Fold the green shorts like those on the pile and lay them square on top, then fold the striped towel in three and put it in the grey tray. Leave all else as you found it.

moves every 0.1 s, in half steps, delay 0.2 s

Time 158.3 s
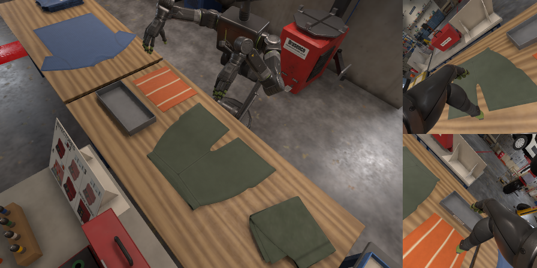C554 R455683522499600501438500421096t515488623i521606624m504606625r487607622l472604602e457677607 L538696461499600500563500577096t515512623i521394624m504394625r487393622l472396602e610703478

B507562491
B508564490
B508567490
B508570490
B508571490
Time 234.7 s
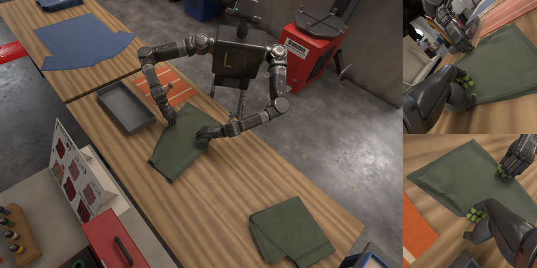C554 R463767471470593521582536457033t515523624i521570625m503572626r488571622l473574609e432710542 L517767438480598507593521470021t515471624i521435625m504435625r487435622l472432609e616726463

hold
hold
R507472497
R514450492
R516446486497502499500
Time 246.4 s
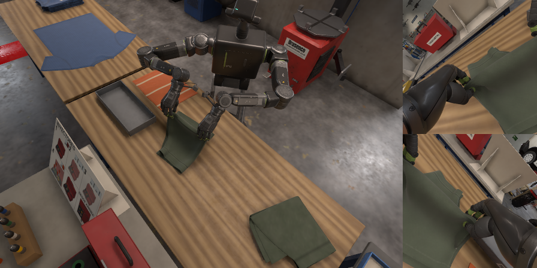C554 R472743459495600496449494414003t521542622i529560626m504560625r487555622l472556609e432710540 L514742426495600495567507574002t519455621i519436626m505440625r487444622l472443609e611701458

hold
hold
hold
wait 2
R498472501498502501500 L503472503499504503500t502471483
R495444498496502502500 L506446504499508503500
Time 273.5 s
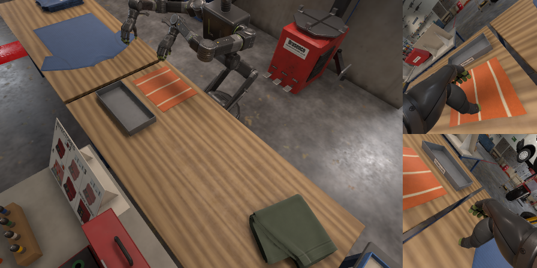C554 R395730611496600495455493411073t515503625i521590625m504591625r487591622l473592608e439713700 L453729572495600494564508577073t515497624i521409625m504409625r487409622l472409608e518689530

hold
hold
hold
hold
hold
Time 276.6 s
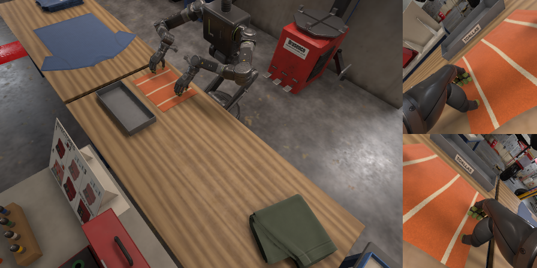C554 R441766576498600500430498429053t515513624i521580625m504581625r488581622l473583609e441738670 L483765528497600499581503559052t515487625i521420625m504420625r487419622l472417609e568703499

R502508501e500498503 L502508501e497500500
R502508501t500503500i500497500m500497500r500497500l500498500 L502510501t500498500i500502500m500502500r500503500l500502500e496500502
R502508501t501511500i500495500r500494500l500495500 L502510501t501491499i500505500r500506500l500506500
R500508500t502523497i500488499m500494499l500495500 Lt502479497i500510499m500506499r500506500
Rt503537490i499482496m500491498r500495500l500496500 Lt503465491i500517497m500509498r500505500l500505500
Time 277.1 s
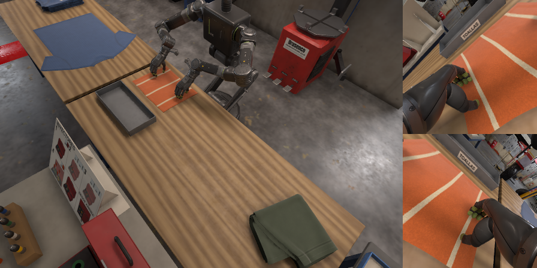C554 R442769576498600499430498429051t515513624i521579625m504580625r488580622l473581609e441738670 L483768527497600499581503559051t515487624i521421625m504420625r487420622l472418609e568703499

R497508500499500502500t504539486i499479495m500488497r500495500l500495500 L500508500499500502500t504461487i500521495m500512497r500505500l500504500
Rt502523491m500489498r500492500l500492500 L502506501t503474490i499517496m500511498r500507500l500507500
Rt500504500i500492499m500493500r500492500l500491500 Lt500493499i500510499m500508500r500508500l500508500
Rt499496503i500495500m500497501r500493500l500493500 Lt499503503i500506500m500504501r500508500l500508500
R502502504t499494503i500496500r500495500l500495500 Lt499506504i500505500m500502501l500506500
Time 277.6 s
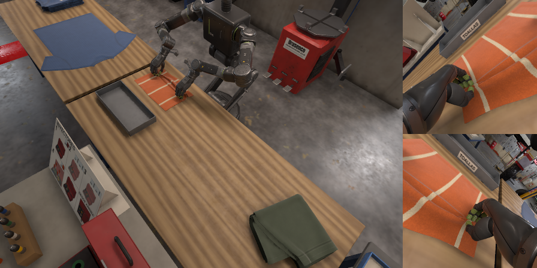C554 R441770575497600499430497429005t517546617i520564623m504567623r488570622l473572609e441738670 L483769527496600498581504559003t517453616i521436623m504433623r487430622l472428609e568704499

R502502504502500501500t499492503i500498500m500500501r500498500l500499500 Lt499509504i500502500m500500501r500502500l500502500
Rt499489504i500501501m500500501r500501500l500501500 L503504503500500500500t498513505i500499500m500499501r500499500l500499500
Rt499487504i501503501m500500501r500502500l500502500 L505506504t498516505i500497501m500498501r500497500l500497500
Rt499492503i500501501m500500501r500500499l500499500 Lt499510503i500499501m500500501r500500499l501500500
R502506504t500499501r500497500l500496500 L504506501t500502501m500499501r500504500l500504500
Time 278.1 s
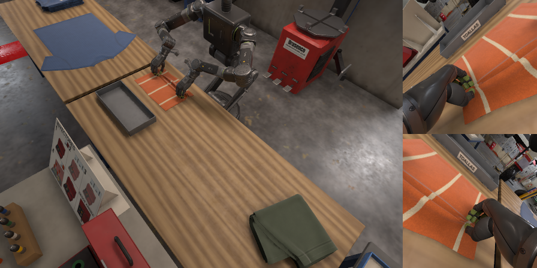C554 R441769575496600498430496429013t516537622i521564624m504566624r488565622l472567610e441738670 L483769527495600498581505559011t516462622i521437624m504435624r487435622l472433609e568704499

R502506501500500500500t501513496i500493498m500497499 Lt501492498i500505499m500502500
Rt503526489i500485495m500493497r500497500 Lt502479492i499512496m500506498
R500506503t504532484i499481493m500490496r500498500 Lt504467484i499519493m500510497r500502500l500502500
Rr500498500l500499500 L504506501500500500500i499517493
Rt503524487i499483494r500498500l500498500 Lm500508497r500502500l500502500
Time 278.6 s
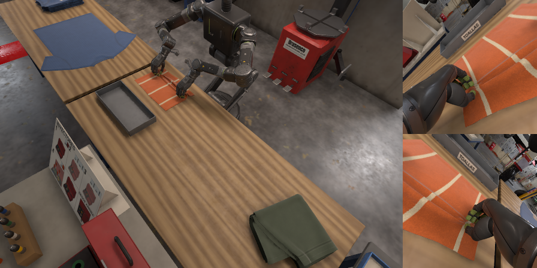C554 R441770575496600498430496429004t516544620i521562624m504563624r488562622l472564609e442739671 L483769527495600498581505559004t516458621i521439624m504437624r487439622l472437609e568704499

R500502503500502500500t504524487i500482494m501492498r500498500 Lt504474486i499519493m501509497r500502500l500502500
Ri500481493m501491498r500498500l500498500 L502506501r500502500
R500504503t504525486i499480492m501490497r500498500l500498500 Lt504474485r500502500l500502500
Rt503526485r500498500l500498500 Lt504473484i500520492m500510496r500502500
Ri499480492m500490496r500498500l500498500 Li500521492l500502500
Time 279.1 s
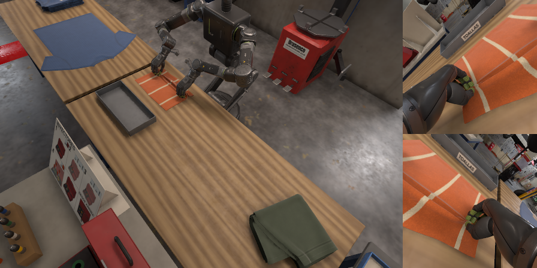C554 R441769575495600497429495430002t517545620i522561625m504562624r488559622l472561609e442739671 L483769527494600498581506559002t516456621i520439625m504439624r487441622l472439609e569704499

hold
L504506501r500501500
Lt504472484
Ri497480492m501490496r500499500 Lm501510496r500501500
Rt503527485l500499500 Ll501501500
Ri497479492 L503504500498500499500m501511496r500501500
R500494500499498502500 L501496498
R497482497m500489496r500499500 L500484494499500502500t504472484i500522492
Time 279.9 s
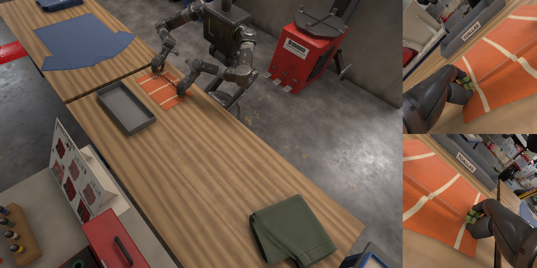C554 R441769576495600497429495430001t517545621i522561625m504561624r488556622l472559609e442739671 L483769527494600498581506559001t516455621i519439625m504439624r487444622l472442609e569704499

R495472496497500503500t503528484i497478491l500499500 L496474492496498505500t504471484
R494466495496500505500r500499500 L494466492496498505500i501522491r500501500l500501500
R491466495495500506500i499477491m501489496r500499500 L492464491495500506500t505471483m500511495
R488468492494500508500 L491466489495500506500t505471483i502523490m500512495r500502500
R487470491494500508500t504529483r500499500l500499500 L489468488494500508500l500501500e501484498
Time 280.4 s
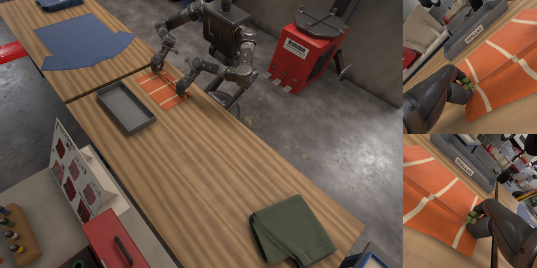C554 R440764574493600495430491429001t515545621i517561625m503560625r488555622l472557609e441737670 L482763526492600495580510559000t516455621i519439626m504440625r487445622l473443609e569702499

R485470487494500508500t503518489m500494498r500498500l500498500 L488468487492500509500
R483470483491500508500t502508496i495494498r500498500l501497500 L486470486492500509500t504471483i500524490
R481470482491500508500t498477513i497507505m500501503r500495500l501495500 L483472483494500510500
R480474483491500508500t499478513i498507505m500501503r500497500l500497500 L481474482494500510500l500501500
R477476483492500509500i499503503m500499503 L480476480492500509500t503486492i494511495m501505499r500502500l500502500
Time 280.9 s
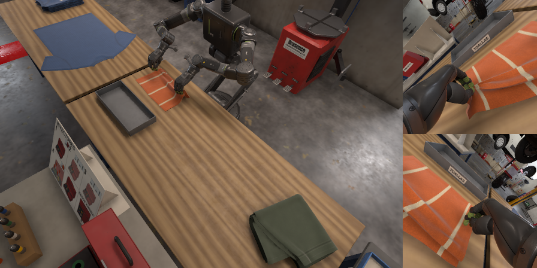C554 R435756570486598488431482430000t515566612i522546621m504551622r488553622l472555610e439735668 L478756522485598489579519558000t517448619i525444625m504445623r487446622l473444609e570699498

R477480483492500509500t502487507i499498499m501499500 L479480482494500508500t502494497i496504498
R477482483492500506500t503501500i498488495m501494497e495492493 L477482481494500508500t499522514i498493506m500498504r500506500l500505500
R479486482492500506500t505513491i497480490m502490494e497492495 L479486482494500508500t501523513i500494505m500500503r500501500l500501500
R480486483495500506500t505513491 L480488483494500508500i500498503m500501502
R491492489496500505500 L489492491t502510505i498508496m501503498
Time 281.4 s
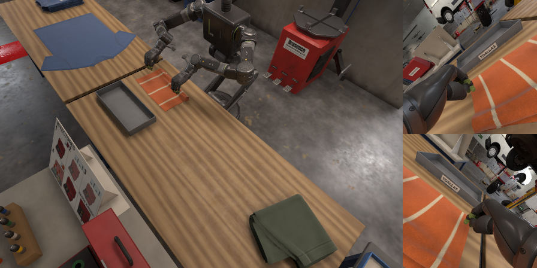C554 R429751565480596482432473432000t514564614i522549624m504551625r488550622l472552610e438734667 L472751516477596484578528557000t514434614i521449625m504448624r487450622l472448610e569699498

Rt504512492 Lt504499499i498515493m501506496
L502498501t505489493i497520490m502509495
Lt506487492i497518491m502509495
Lm501509495
hold
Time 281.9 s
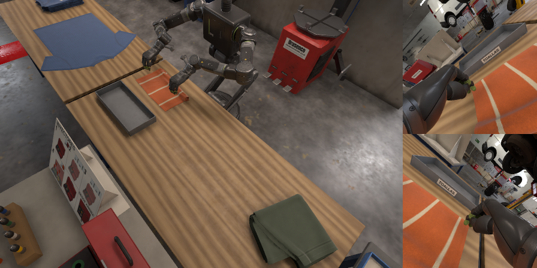C554 R427750563477595480433469432000t515565614i522548624m505551625r488550622l472552610e439734666 L470749514475595482577531556000t514434614i522453624m504450624r487449622l472447609e569699499

R500498503 Lt504489492
R499498504 L500498503i497515492
hold
hold
hold
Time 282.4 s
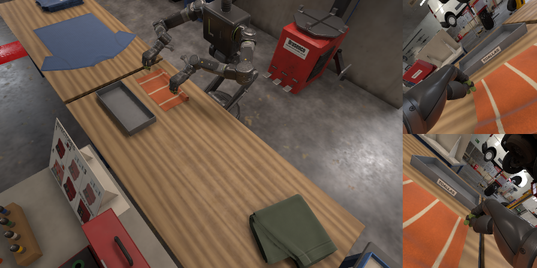C554 R427750564477595480433469432000t515565614i522548624m505551625r488550622l472552610e439733666 L470750515475595482577531556000t513433613i521454623m503451623r487449622l472447609e568699499

R499502504503502497500t504508495i497486493m500492496r500501500l500501500 L501502496503500497500t506492495i498512493m502506497
R497506510504504495500t502495503i498494497m500496498r500503500l500503500 L501508493505500494500t504505503i499504498m502502499r500498500l500498500
R495508512505504494500t500475509i499507501m499507500r500508500l500507500 L502510488506500492500t502526510i501490502m501492502r500492500l500492500
R492510512506504492500t500474511i499507502m500504501r500504500l500504500 L503510487506500492500t501527511i501491503m500495502r500496500l500496500
R491512511508504491500t501469510i500511502m500509501r500508500l500507500 L503512487506500492500t501530510i500487502m500490501r500493500l500494500e500492500
R491514511509506492500t501473511i500508502m500506502r500502500l500502500 L503514487506500492500t501527512i500492503m500494502r500499500l500500499
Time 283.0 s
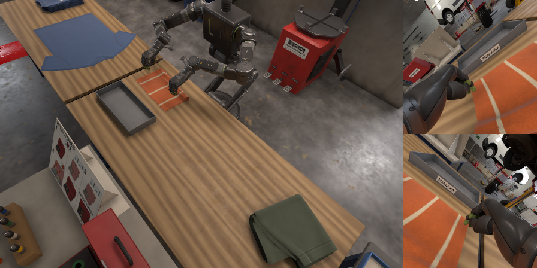C554 R426752566480597483430474433000t514563614i522549623m504552624r488555622l472557609e438733667 L470752513479597485578526557000t514435613i522452623m504450624r487445622l472443609e569699498

R494516510509506492500t501468510i500513501m500510501r500507500l500507500 L503516487508500491500t501532511i500487502m500490501r500494500l500494500
R494520510508506491500t501473511i500510503m500507502r500499500l501501500 L505518488508500491500t500536512i500482503m500488502r500491500l500490500
R494520508506502492500t501467511i500515503m500511502r500505500l501506500 L505518488506500490500t500542512i501476503m500479503r500489499l500487501
R494522508506500492500t501465511i501519504m500513502r500509500l501509500 L503520490505500491500t499542512m500477503r500486500l501486500
R492524506506500492500t500458512i501521504m500518503l500513500 L502522491506500492500m500482502r500489500l500488500
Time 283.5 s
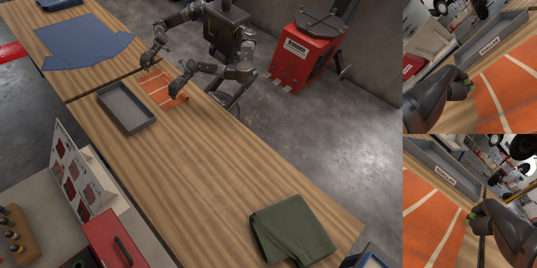C554 R424757568487599491426485435000t514562613i521548622m504552623r488561622l472563610e438733666 L471756509486599491580516558000t514437612i521453620m503446622r487436622l472434609e568698499

R492524506506502492500i501524505m499523503r500514500l500514500 L502524491506500492500t502521502i499487501m501490500r500491500
R490524505506500492500t501462509i501521504m501517502r500510500 L502524491506500492500r500496500
R492524504506500492500t501486501i499512500m501509500 L502524494505500494500
R490524502507500495500t501494500m501503500 L504524495505500494500
R494520500505500497500 L504520498504500495500
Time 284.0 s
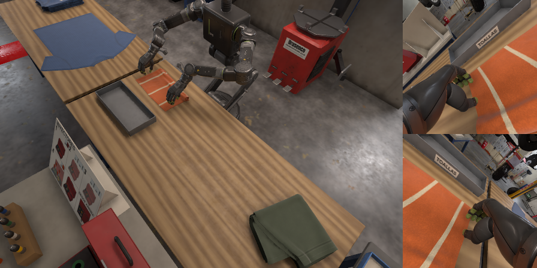C554 R422764570494600497425494434039t514520624i522571626m503576625r488577622l473580610e439734666 L471763507494600497581507559045t515483624i521424626m504422625r487422622l472420610e567700499

R499516502503500497500 L503514500
R502510501 L502510501500500497500e492498501
R502508501 L502508501
R499508502 L500508503500500500500
hold
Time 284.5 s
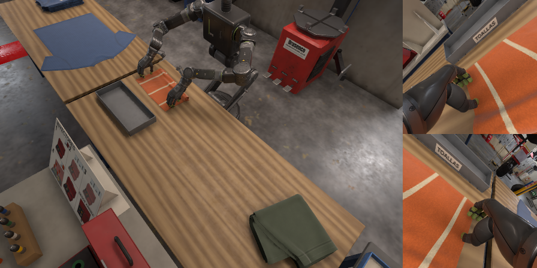C554 R421769570497600500425498434047t515516624i521577625m504578625r488578622l473580610e439736666 L471768506498600499581502559047t515484624i521423626m504422625r487422622l472420610e566701499

hold
hold
Rt500502500i500498500m500498500r500498500l500499500 Lt500498500i500502499m500502500r500502500l500501500
Rt501506500m500499500r500494500l500494500 Lt501494500i500503500m500501500r500506500l500506500
R502504501t501512499i499495500m500497500 Lt501489499i500506499m500502500
Rt501517497i499494499m500497499 Lt502484497i500507499m500503499
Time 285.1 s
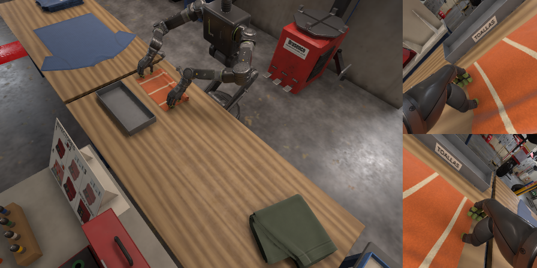C554 R420769570498600500425498434046t515516624i521577625m504577625r488577622l473580610e439736665 L471768506497600499581503559046t514484624i521424625m504423625r487423622l472420610e566701499

Rt501516497i500493499m500496499r500497500l500497500 Lt501486498i500507499m500504500r500503500l500503500
Rt501511498i500494499m500495499r500496500l500496500 Lt501490498i500506499m500504499r500503500l500503500
Rt500503500i500497500m500497500 L502502501t500497500m500503500r500504500l500504500
Rt500498501m500498500r500496500l500496500 Lt500501501i500502500m500503500r500504500l500504500
Rt499496502m500499501r500497500l500497500 Lt499504502i500500501
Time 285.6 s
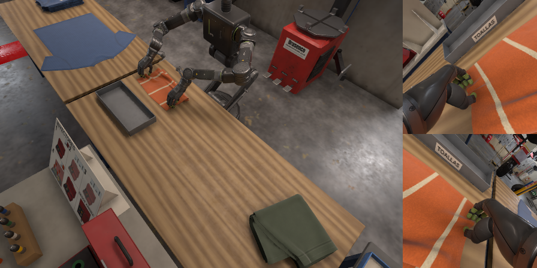C554 R420769570497600500425498434022t516533622i521569624m504572624r488570622l473572610e440736665 L471769506497600499581503559023t516467622i521432624m504427624r487430622l472427610e566701499

Rt499496502 Lt499504501m500501501r500502500l500502500
Rt500495502i500501501r500500499l500500499 Lt499505501i500499501r501500500l501500500
Rt499493501i500500501m500499500r500503500l500503500 Lt499507502i500498501m500501501r500497500l500498500
R503504503t499492501i500500501l500503500 Lt499507502m500502501r500497500
Rt500495501i500498500m500498500r500500501l499500500 L504502501t500503501i500501500r499500500l500500499
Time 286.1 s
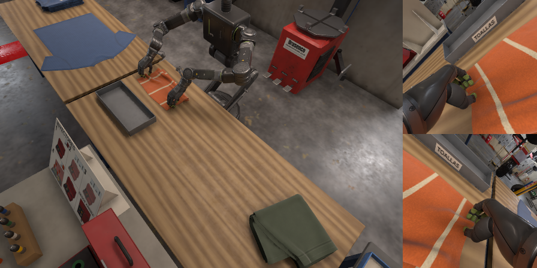C554 R420769570497600500425497434024t515531623i521569625m504570625r488567621l473569609e439736665 L471768506497600499581503559025t515471623i521432625m504429625r488432622l473430610e566701499

Rt500501500i500499500m499500500r500496500l500496500 Lt500499500m500501500r500504500l500504500
Rt501507499i500496499m500499500 Lt501493498i500505499m500502499r500506500l500505500
Rt501512497i500494498m500498499 Lt501488497i500507498m500503499
Rt501512497i500494498m500497499 Lt501488497i500507498
Rt501509498i500495499r500499500l500498500 Lt501491498
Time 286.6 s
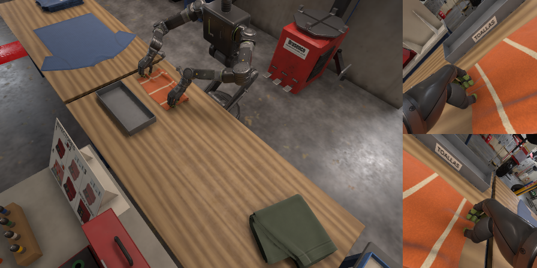C554 R421769570497600500425498434019t515533623i521566625m504569625r488565622l472567609e440736665 L471768506497600499581503559019t516467623i521435625m504432625r487436622l472434609e566701499

Rm500498500r500498500 Li499503500m500502500r500501500l500501500
Ri500497500 Lt500496499i499504500r500502500l500502500
Rt500502499m500498500r500498500l500498500 Lt500496499m500502500
Rt500502500i500497500r500498500l500498500 Lt500497499i500504499m500502500r500502500l500502500
Rt500500501i500498500r500498500 L502502501500500500500t499500500i500502499r500502500l500502500
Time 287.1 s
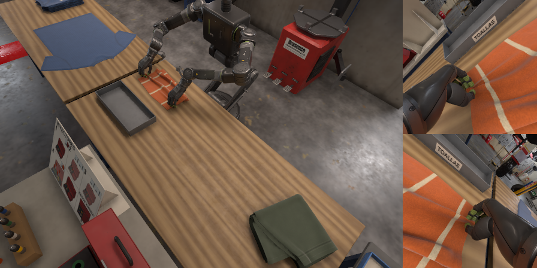C554 R420769570497600500425497434007t516542621i521561624m504565624r488563622l472565609e440736666 L471768506497600499581503559009t516460621i520439625m504435624r487438622l472436609e566701499

Rt499498501i500499500m500500501l500499500 Lt499502501i500501500m500501500
Rm500499501r500498500l500498500
Rt500503499i500496499m500498500 Lt500497500i500503500m500501500
R502502501500500500500t500505499 L503500503500500500500t500493498i500505499m500502500r500501500l500501500
R503502503m500498500r500499500 Lm500503500
Rt500505499i500496499m500498500l500499500 L504502501499500502500t500493497i500506498r500502500l500502500
R502502504499500502500r500499500 Lt500493498m500503499
Rt500505498i500495499m500498500r500498500l500498500e499496504
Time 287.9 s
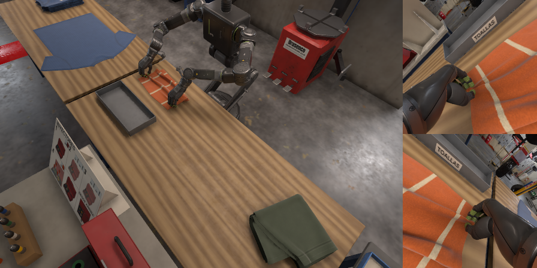C554 R421769570497600499425497434004t516542622i521560624m504563624r488560622l472562609e440736666 L471768506497600499581503559007t516460622i521440625m504436625r487441622l472439609e566701499

R502502501 L502502501
R502502501t500505498i500494499m500498500 Ll501501500
L502502501499500502500m500502500r500501500
Rt500506498
Ri499494498m500498499r500499500l500499500 L503502503500500500500m500502500
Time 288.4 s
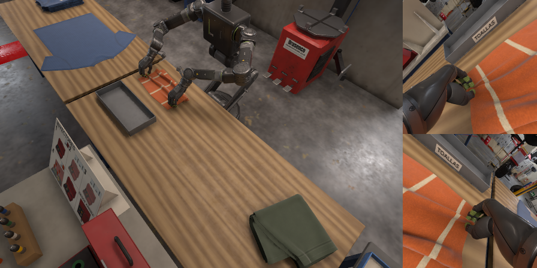C554 R421769570496600498425496434003t516542622i521560625m504561624r488558622l472560609e439735666 L471768506496600498581504559006t517459622i521440625m504438624r487442622l472440609e566701499

Li500506498
Rt500507498
Lt500493497m500503499
hold
R503496503m500498500 L503496503
R503490505 L503490503t500493498
R503484505i500493498r500499500l500499500 L506484502
R503480505 L506480502
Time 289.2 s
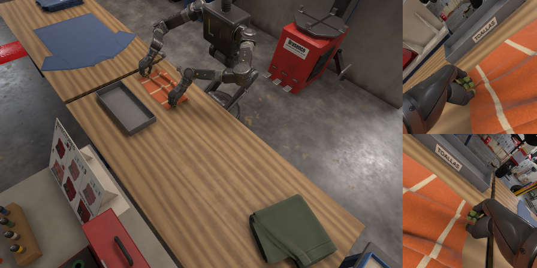C554 R421769570496600499425496434003t516543622i520560625m504561625r488557622l472559609e439735666 L472768507496600498581505559005t517459622i521440625m504439624r487443622l473441609e567701499

R505480504m500498499 L506480502i499507498l500501500
R505480504t500507497 L503482503r500501500
R503480505 L503482503501500498500
R502482504m500498499 L503482503i500507498
R503482503 L505482504
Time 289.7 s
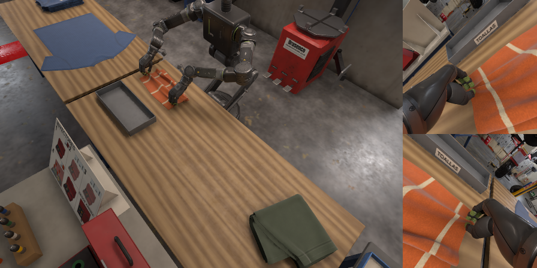C554 R422765571496600499425496434002t516543622i521560625m504560624r488556622l472558609e439734666 L472764507496600498581505559004t517459622i521440625m504439624r487443622l473442609e568699499

R503484503501500498500 L505482504t500492497
R503488503 Lm500502499
L500494503
hold
hold
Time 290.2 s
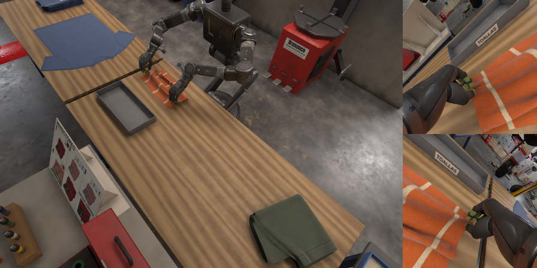C554 R422761571497600499425497434002t516543622i521560625m504560624r488556622l472558609e438733666 L473761508496600499581504559004t517459622i521441625m504439624r487444622l473442609e568698498

R502484501500498500500 L506484505
R503468503 L510468506
R505456504500496500500 L512458508501498498500e506474500
R505456504501496498500 L512456508
R503452505501496498500 L512454510
